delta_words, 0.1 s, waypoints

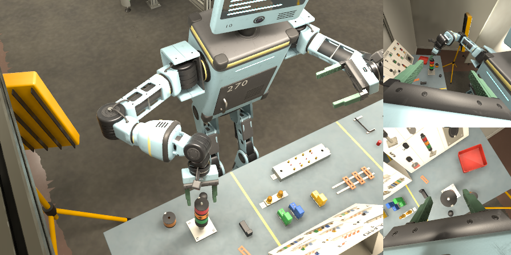R 13 1113 524, 5 92 -38, -99 0 -14, 74. L 387 804 728, -92 34 -19, -19 1 98, 110. Base. Camera 1376, -1 80 59, 100 2 0

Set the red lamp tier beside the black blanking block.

R right 1 down 17 tipaway 0 open 1 L up 1 tipaway 0 B500500500
